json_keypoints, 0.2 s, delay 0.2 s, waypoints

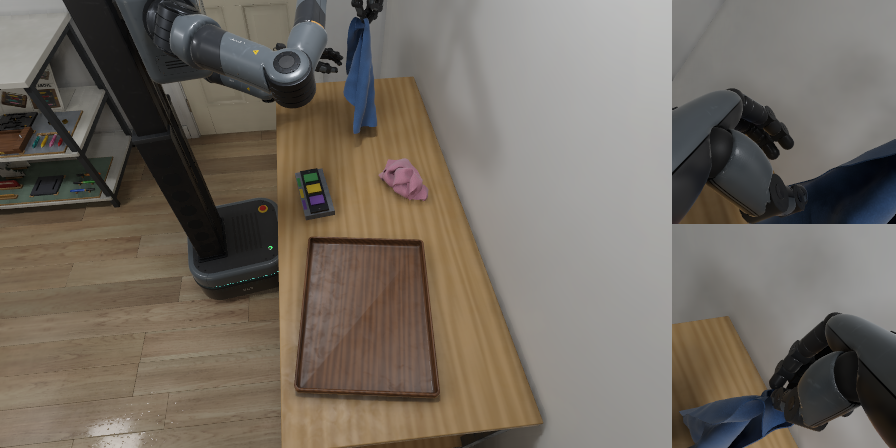R 558 -88 424, 0 0 -100, 92 39 0, 0, tips 16 42 121, 24 55 124, 6 53 123, -14 43 56. L 490 -17 251, 86 -48 -17, -49 -87 0, 39, tips 17 -21 123, 26 -76 125, 6 -76 125, -13 -40 66. Base. Camera 209 -1118 953, 14 57 -81, 97 -25 -1
{"right": {"points": [557.9, -88.0, 544.1, 549.1, -92.3, 424.0, 567.5, -84.4, 424.1], "thumb": [16.2, 41.9, 121.3], "index": [24.2, 55.2, 123.9], "middle": [5.6, 52.5, 122.6], "ring": [-13.5, 42.7, 56.3]}, "left": {"points": [387.0, 40.7, 271.8, 475.8, -42.7, 251.2, 504.5, 8.4, 251.5], "thumb": [17.1, -20.6, 123.3], "index": [26.1, -75.6, 125.0], "middle": [5.6, -75.9, 124.6], "ring": [-13.1, -40.2, 66.2]}, "base": [0.0, 0.0, 0.000]}

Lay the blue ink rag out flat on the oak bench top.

{"right": {"points": [558.4, -88.2, 543.6, 549.7, -92.3, 423.5, 568.0, -84.2, 423.6], "thumb": [20.4, 65.3, 110.0], "index": [23.3, 42.0, 118.5], "middle": [5.6, 42.4, 117.4], "ring": [-13.3, 41.9, 57.1]}, "left": {"points": [420.1, 23.5, 266.3, 508.1, -61.5, 245.5, 538.8, -6.3, 245.9], "thumb": [17.1, -16.5, 123.8], "index": [26.7, -76.9, 124.3], "middle": [5.6, -77.2, 124.9], "ring": [-13.1, -40.0, 65.1]}}
